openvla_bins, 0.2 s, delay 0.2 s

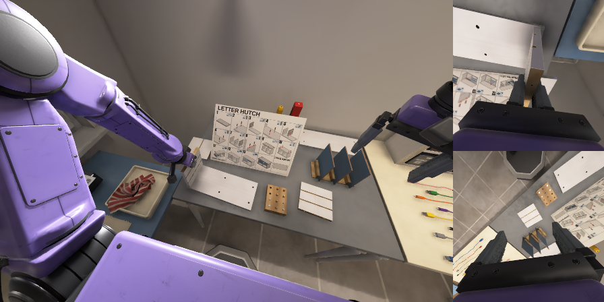R 333 18 316, 0 61 79, -72 -55 43, 94. L -158 54 671, 14 29 95, -94 -27 22, 19. Base. Head 14 52. Camera 699, 0 -62 -79

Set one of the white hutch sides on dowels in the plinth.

128 128 128 128 128 128 255 128 129 128 128 128 128 0 128 128 128 128 128
